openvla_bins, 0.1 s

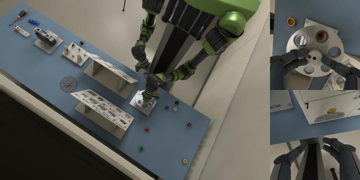R 53 -151 1384, -11 34 93, -79 -60 12, 41, tips 0 -29 146, 12 29 146, -12 29 146. L 76 70 1292, -9 31 95, -32 89 -32, 29, tips 0 23 128, 12 -23 131, -12 -23 130. Base. Camera 1328, 11 -34 -93

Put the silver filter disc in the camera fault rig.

128 128 128 128 128 128 83 128 128 128 128 128 128 128 128 128 128 128 129 128 128 128 29 128 128 128 128 128 128 128 128 128 128 128 128
